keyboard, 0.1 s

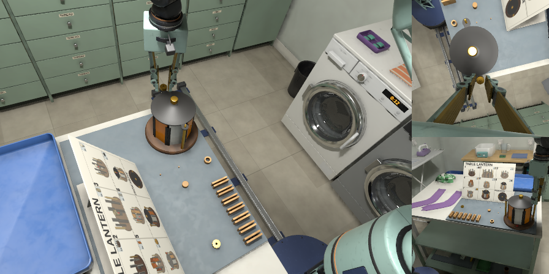R -44 678 674, 0 100 0, -99 0 -12, 31. Camera 1686, 12 82 56, 99 -15 0

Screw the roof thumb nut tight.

> x12
